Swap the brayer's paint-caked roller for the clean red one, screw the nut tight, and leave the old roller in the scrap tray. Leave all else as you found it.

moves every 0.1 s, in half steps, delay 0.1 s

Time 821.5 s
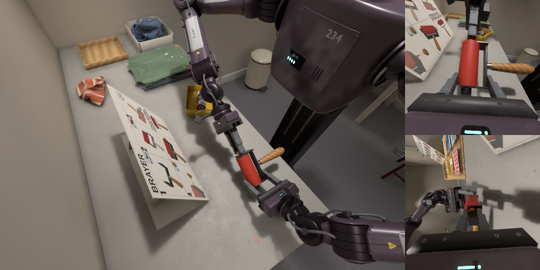C554 R536632331543550424490586551021e492569452 L548646316455543579587499550065e641568255

R500502500548558418500
R498502501546556418500
R498502501546556418500e503510501
R498502501548556418500
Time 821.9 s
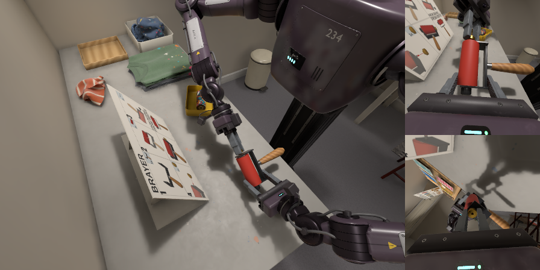C554 R536633330543550424560547565021e494572453 L548646316456544578587499549065e641568255

R500500500548556418500
R500502500546558418500
R500502500546558418500e506514504
R498502501547558416500
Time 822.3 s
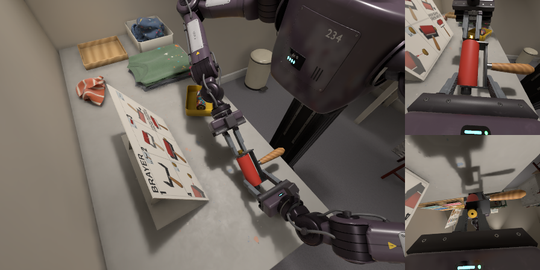C554 R536633330542550424591477535021e495575454 L548646316456543579587500549065e641568255

R498502501547556416500
R500502500546556418500e503510501
R500502500546558418500
R500502500548558418500
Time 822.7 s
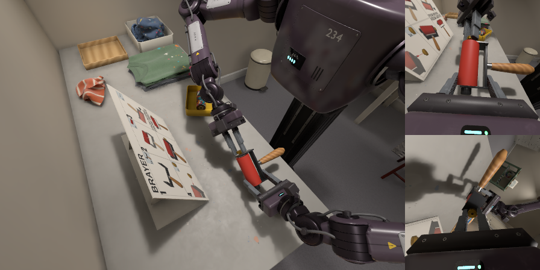C554 R536632330543550425567427490021e496577455 L548646316456543579587499549065e641568255

R501502502546554418500
R501502502537546432500
R501502502528536450514e502504499
R500502500517520471509
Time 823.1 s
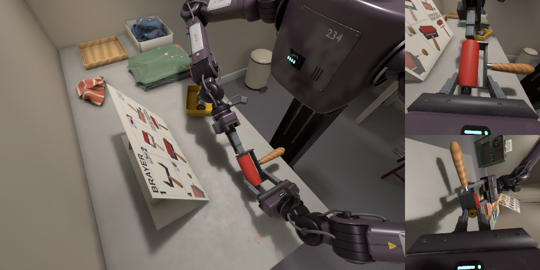C554 R536633330542550424500416445021e497579456 L548646316456543579587499549065e641568255

R500500500508508489500
hold
hold
hold
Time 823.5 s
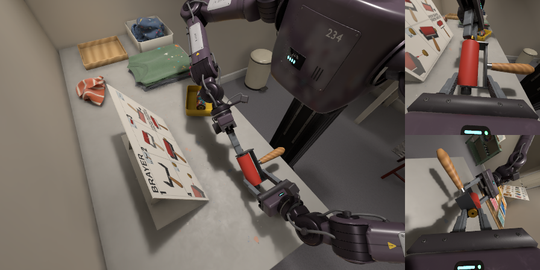C554 R536633330542550425489420441030e497579456 L548646316456542579587500549065e641568255

hold
hold
hold
L501498502
R501500502495496507500
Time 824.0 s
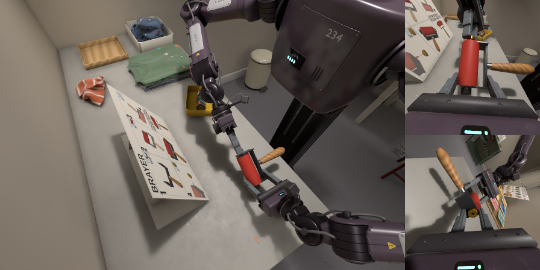C554 R536633330542550425489420441030e497579456 L548646316456542579587500549065e641568255

R502500504480478532500
R502498504466460557500
R501498502457452575500
R501498502454448582500e493486495
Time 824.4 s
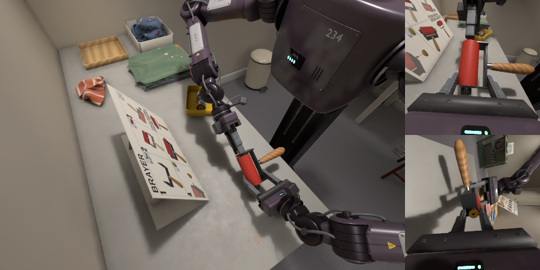C554 R536633330542550424535414463030e497578456 L548646316456542579587500549065e641568255

R501498502455446583500
R501498502455446583500
R502500504455444583500
R501498502453444584500e492488493
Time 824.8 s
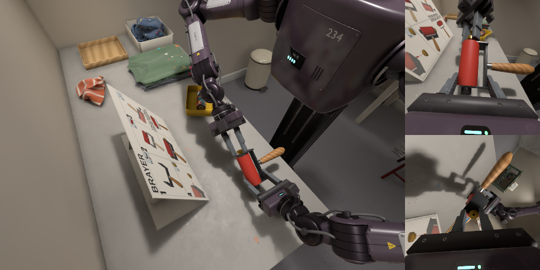C554 R536633330542550424582443508030e496576455 L548646316456542579587500549065e641568255

R501498502453446584500
R501498502455446583500
R501498502455446583500e491484491
R501500502454444582500
